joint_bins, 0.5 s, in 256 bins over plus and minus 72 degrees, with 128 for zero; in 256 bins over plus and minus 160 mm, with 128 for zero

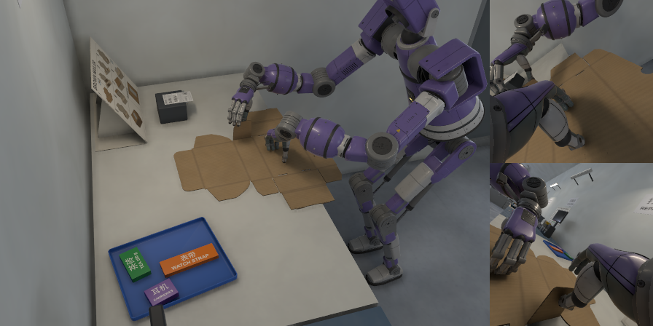R joints 65 14 0 74 72 -69 -60, 653 -126 84, 33 47 -82, 48 67 57, 55, tips 15 12 125, 21 81 125, 4 82 125, -12 83 122. L joints 88 24 -63 78 84 -68 -44, 541 4 17, 0 1 -100, -7 100 1, 62, tips 15 -8 124, 21 -86 125, 4 -85 125, -12 -86 122. Torso joints 385. Base. Camera 1015 1231 1063, -21 -74 -64, -96 27 0

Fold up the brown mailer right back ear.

132 126 111 128 115 134 143 141 127 128 127 128 128 128 128 128 128 128 128 128 128 128 128 128 128 128 128 170 128 128 128 128 128 128 127 127 129 128 128 128 128 128 128 128
